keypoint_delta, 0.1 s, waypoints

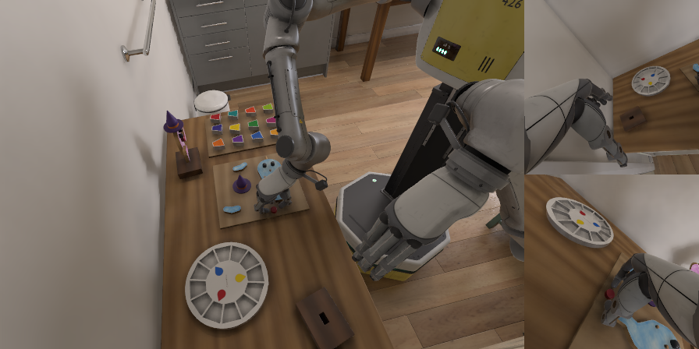R -9 674 419, 0 100 1, -96 1 -28, 16, tips 16 28 122, 18 73 124, 6 47 80, -11 43 71. L 182 411 191, 0 100 0, 85 0 52, 104, tips 9 10 133, 25 -112 135, 6 -113 135, -11 -113 131. Camera 689, -5 77 63, 100 7 0

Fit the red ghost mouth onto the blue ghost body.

R500502500496500498505500500t500500500i500500500m500499499r500500500 L500500501499500499499499499
